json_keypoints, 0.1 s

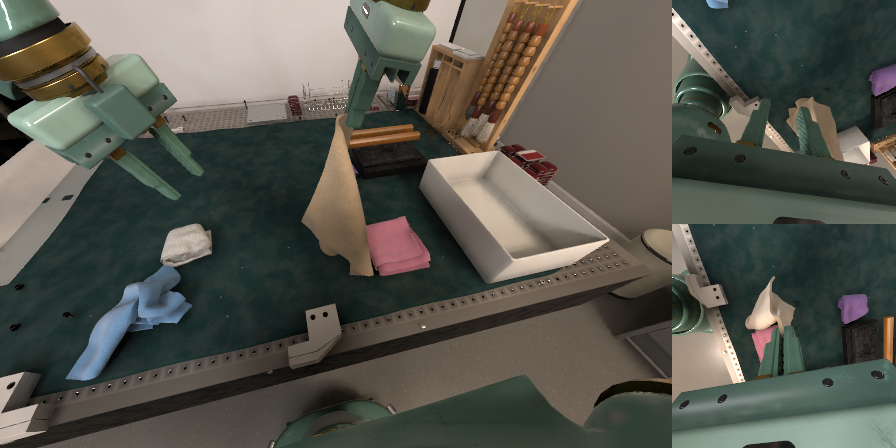R 474 -112 1151, 20 20 -96, 98 1 21, 3. L 453 130 1102, 7 -22 -97, 76 -62 20, 34. Base. Camera 175 -17 1289, 63 -15 -76, -22 -97 0
{"right": {"points": [450.2, -136.3, 1266.2, 463.3, -111.9, 1148.9, 485.4, -111.8, 1153.6]}, "left": {"points": [444.1, 156.8, 1218.5, 473.4, 113.4, 1107.2, 432.7, 146.7, 1096.5]}, "base": [0.0, 0.0, 0.000]}

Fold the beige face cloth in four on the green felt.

{"right": {"points": [451.9, -130.5, 1270.9, 469.3, -105.8, 1154.3, 489.1, -105.6, 1159.0]}, "left": {"points": [439.2, 173.1, 1215.6, 470.3, 121.6, 1107.7, 431.7, 163.1, 1092.7]}, "base": [0.0, 0.2, 0.000]}
